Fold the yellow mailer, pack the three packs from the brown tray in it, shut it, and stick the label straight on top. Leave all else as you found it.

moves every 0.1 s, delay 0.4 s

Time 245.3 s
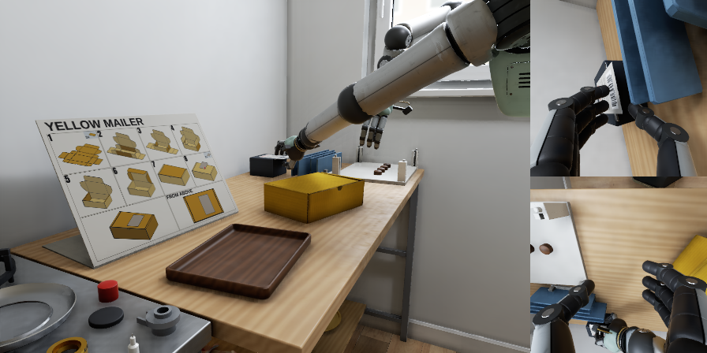C511 R588532553486598516459509409066t500457645i523540646m500541646r477541647e656431574 L519555611463544582518590460026t500522645i523479646m500479647r477479647e560500479

hold
hold
L501498498
L501497498
hold
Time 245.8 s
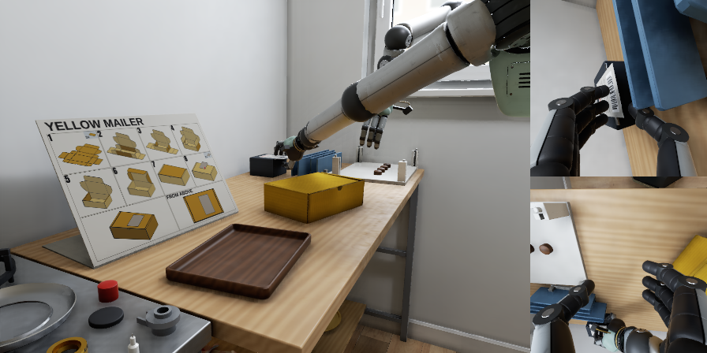C511 R588532553486598516459509409066t500457645i523540646m500541646r477541647e656431574 L518555611463544582518590460026t500522645i523479646m500479647r477479647e560500479

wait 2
L500498498t500497500i500503500m500504500r500503500
Lt500496500i500505500m500505500r500505500
L500497498t500496500m500505500r500505500
Lt500496500i500505500m500505500r500505500
Lt500496500i500505500m500505500r500505500
L501498498t500496500i500505500m500505500r500505500
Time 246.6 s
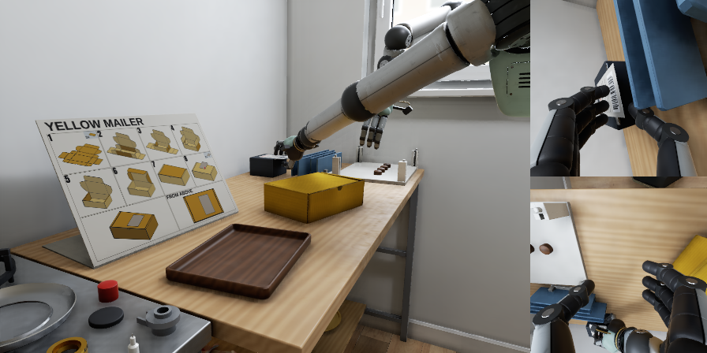C511 R588532553486598516459509409066t500457645i523540646m500541646r477541647e656431574 L518554611463544582518590460023t500521645i523480646m500481647r477480647e560500479

Lt500496500i500505500m500505500r500505500
Lt500496500i500505500m500505500r500505500
Lt500496500i500505500m500505500r500505500
L501498498t500496500i500505500m500505500r500505500
L502494498t500496500i500505500m500505500r500505500
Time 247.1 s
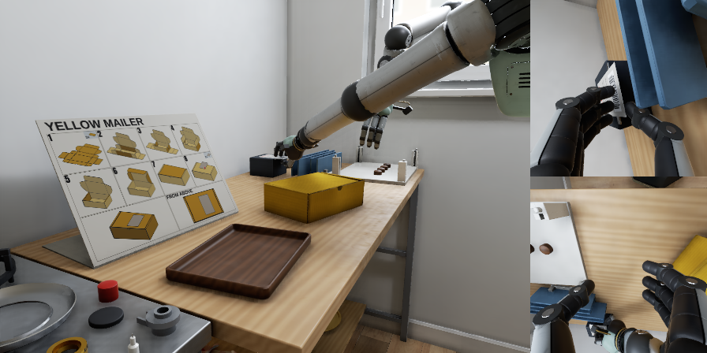C511 R588532553486598516459509409066t500457645i523540646m500541646r477541647e656431574 L518554611463544582518590460010t500516645i523487647m500488647r477487647e560500479

L502489497t500496500m500501500
L503487497t500495500
L504486496t500497498m500503498
L506480495t500494496i500504498m500505498r500503498
L507474494t500491495i500505497m500507497r500505497e486493491
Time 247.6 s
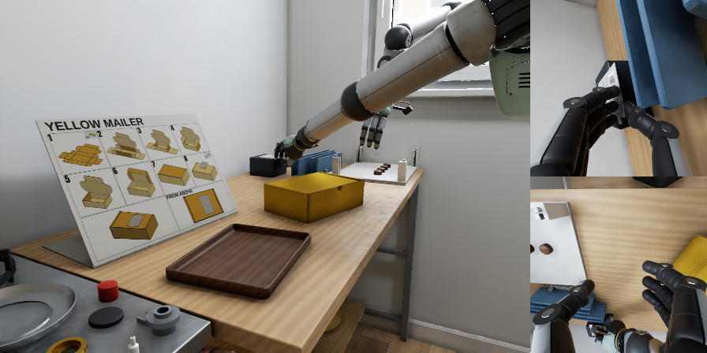C511 R588532553486598516459509409066t500457645i523540646m500541646r477541647e656431574 L518553611463544582518590460000t500512645i523494647m500494647r477494647e558499478

L508471494t500493496i500504498m500506498r500504498e486491491
L508471493t500494498i500501500r500501500e487492492
L508471491e488494491
L508472489e488495490
L507474488i500501499e489495490
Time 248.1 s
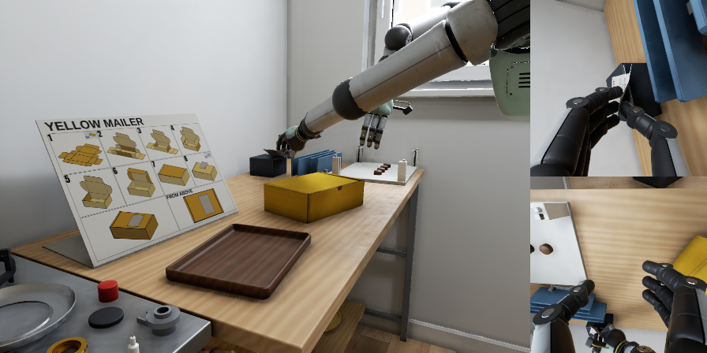C511 R588532553486598516459509409066t500457645i523540646m500541646r477541647e656431574 L521542610463544582518590460000t500509644i523497645m500495647r477497645e551497473

L507475488e490495491
L504483492m500507498r500501500
Li500501500
Lm500507497
Lm500507497
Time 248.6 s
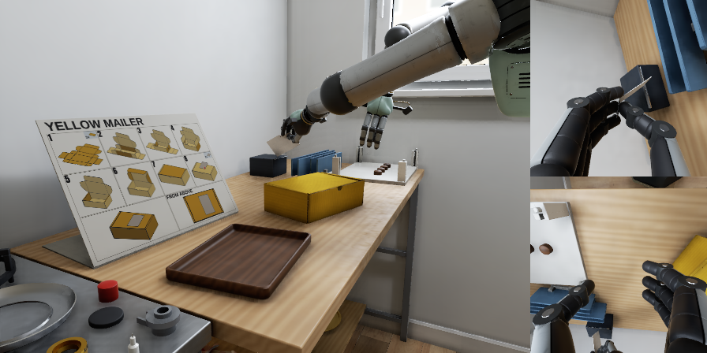C511 R588532553486598516459509409066t500457645i523540646m500541646r477541647e656431574 L524528604463544582518590460000t500508644i523498645m500494647r477497646e543494466

Lt500494497
hold
B499504500
B495516501
B490531503
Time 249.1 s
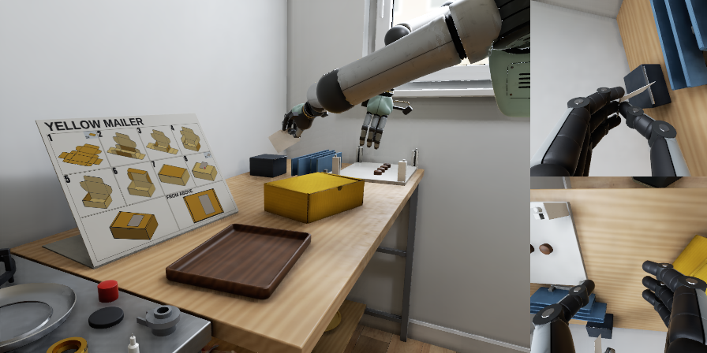C511 R588532553486598516459509409066t500457645i523540646m500541646r477541647e656431574 L525525603463544582518590460000t500509644i523498645m500495647r477498646e543494466

L498497493 B487542504
B486547504
L498498496501500500500 B486543504
B489534503
B494518501
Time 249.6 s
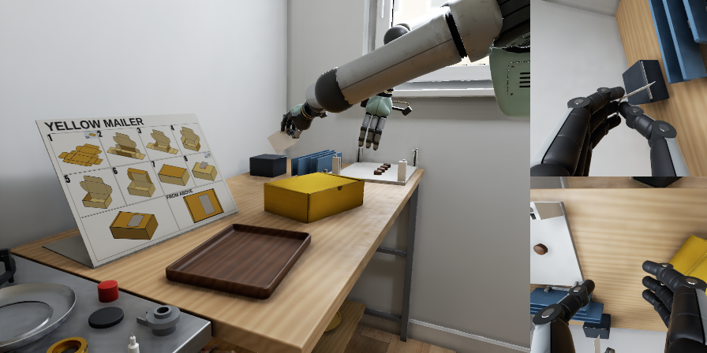C511 R583532546486598515459508409066t500457645i523540646m500541646r477541647e649431563 L521526596463545581518590459000t500508644i523498645m500495647r477498646e537494453

Lm500508497r500499501
hold
hold
Lt500494498r500501500
hold
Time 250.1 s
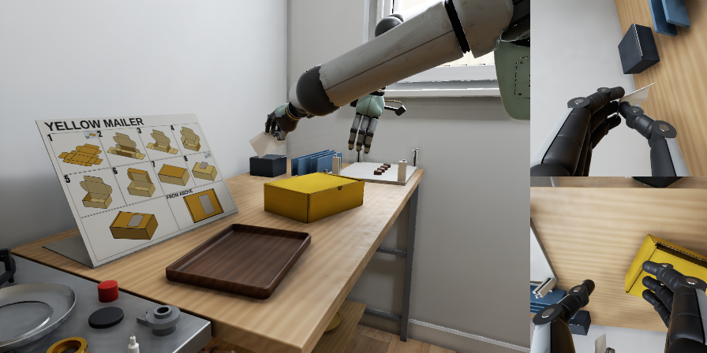C511 R573532526486598516460510409066t500457645i523540646m500541646r477541647e642431550 L509525575462543582519590461000t500508644i523498645m500495647r477498646e530494440

hold
hold
Li500502499m500509496
hold
Ri500501500
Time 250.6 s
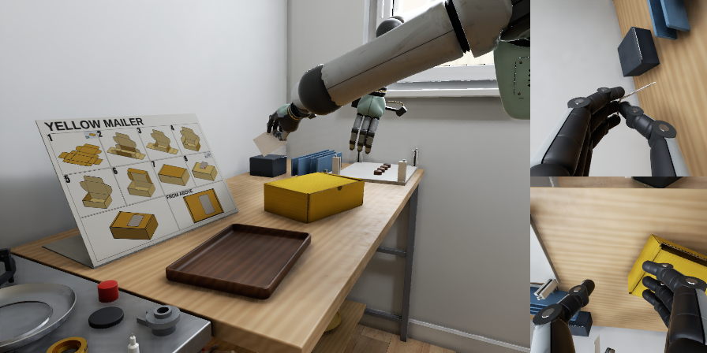C511 R574532527486598516460509409066t500457645i523540646m500541646r477541647e642431550 L510525577462544581518590460000t500508644i523499645m500495647r477498647e530494439

Rt500497500i500504500m500504500r500504500 L500497484498504506500
Rt500493500i500508500m500508500r500507500 L499494462495509514500
Rt500490500i500510500m500510500r500510500 L498491448494512518500
Rt500489500i500510500m500510500r500510500 L500486444493514520500t500492496i500501500m500510495r500501499
Ri500507500m500507500 L505485446493514520500t500491496m500511495r500502499e476481451
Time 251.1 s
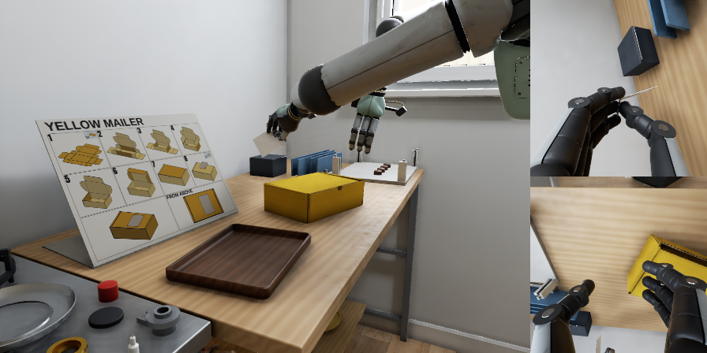C511 R574532528486598516460509409066t500457645i523541646m500541646r477541647e642431550 L511525577462544582517590460000t500508645i523499645m500495647r477498647e528494437

L511486449493513519500i500502500e481480453
L518490451493512518500e486484455
L524495452493511517500t500491496e491489459
L529500454494510515500i500502499e495493463
L534505457495510514500e498496467
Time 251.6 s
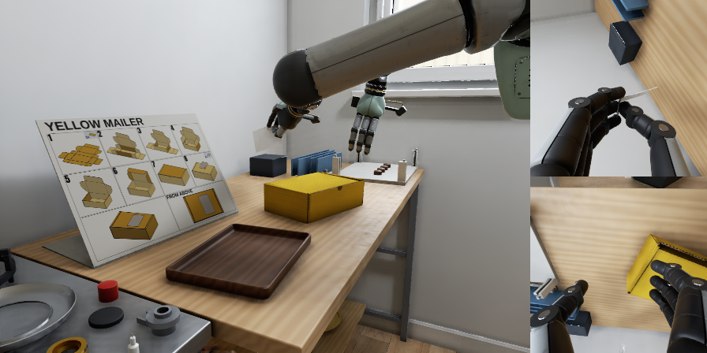C511 R573532527486598516460509409090t500446645i523553647m500553647r477553647e642431550 L511519549466541585475583450000t500508644i523500645m500495647r477499646e514487409

R497499505500502498500 L538510460496509513500e500500471
R491499513499505494500 L539513464496507511500
R486500519499507492500 L539516467496506509500
R485501520499508491500e475501485 L541519469497507509500t500493497i500499500r500499501
R486500519499508491500e473496480 L542520471498506509500t500492497i500500499m500512495
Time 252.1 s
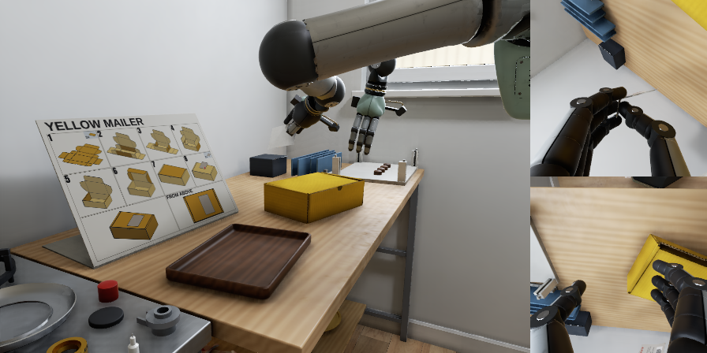C511 R573532528487598516460509409092t500444645i523554647m500554646r477554647e641431549 L526519524471540587443566450000t500508644i523502645m500495647r477499646e512483389

R486499520499508492500e472496478 L543521471498505508500t500491496
R490499515499506494500e478502484 L532516478498504506500i500501500r500501499
R496499506 L514507491
Lt500493497i500500501r500500499
Lt500494498i500499501m500511495r500498501
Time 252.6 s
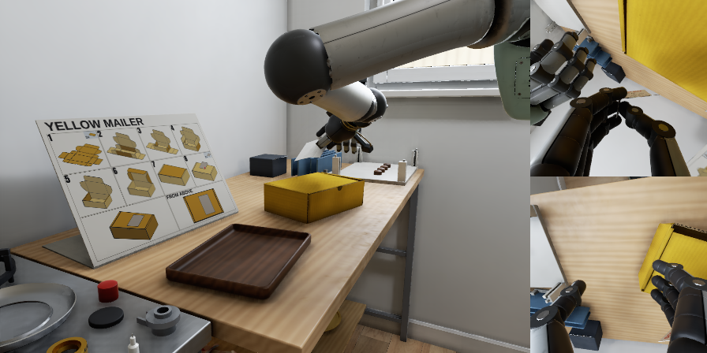C511 R566532538504599514450514415092t500444645i523554647m500554646r477554647e628431541 L548529507474541587428552454000t500508644i523502644m500495647r477498647e515493381

R502499500
Lr500502499
Lt500494497
R502499500 L502500500
hold
